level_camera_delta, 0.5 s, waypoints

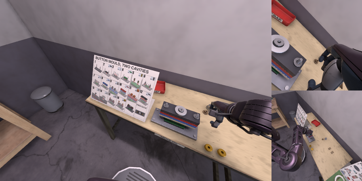R 311 377 207, 0 100 0, 38 0 92, 30, tips 13 10 91, 13 69 92, 5 37 63, -8 33 56, -18 33 50. Base. Camera 558, 0 72 69, 100 0 0

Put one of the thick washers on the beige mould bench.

R475518531500506500493t500504499i500495499m500500499r500501500l500500499 B500500500
